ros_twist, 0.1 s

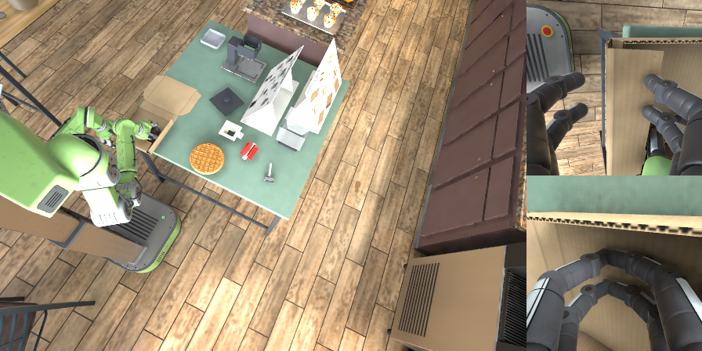R 462 -3 772, 52 1 -86, -86 -1 -52, 0, tips 18 -9 147, 18 -1 143, -18 -1 143, -18 -9 147. L 330 100 820, 21 0 -98, 98 1 21, 57, tips 18 36 147, 18 -37 147, -18 -36 147, -18 39 146. Base. Camera -22 -723 2064, 38 7 -92, 43 -89 11

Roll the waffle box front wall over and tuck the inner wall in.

right_twist: {linear: {x: 0.012, y: 0.000, z: -0.002}, angular: {x: -0.03, y: 0.24, z: -0.06}}
right_gripper: {position: 0.000}
right_thumb: {thumb_x: 0.000, thumb_y: -0.009, thumb_z: 0.004}
right_index: {index_x: 0.000, index_y: 0.025, index_z: 0.018}
right_middle: {middle_x: 0.000, middle_y: 0.015, middle_z: 0.018}
right_ring: {ring_x: 0.000, ring_y: -0.013, ring_z: 0.010}
left_twist: {linear: {x: 0.003, y: -0.001, z: 0.017}, angular: {x: 0.00, y: 0.00, z: 0.00}}
left_gripper: {position: 0.057}
left_thumb: {thumb_x: 0.000, thumb_y: 0.000, thumb_z: 0.000}
left_index: {index_x: 0.000, index_y: 0.000, index_z: 0.000}
left_middle: {middle_x: 0.000, middle_y: 0.000, middle_z: 0.000}
left_ring: {ring_x: 0.000, ring_y: 0.000, ring_z: 0.000}
cmd_vel: {linear: {x: 0.000, y: 0.000}, angular: {z: 0.00}}
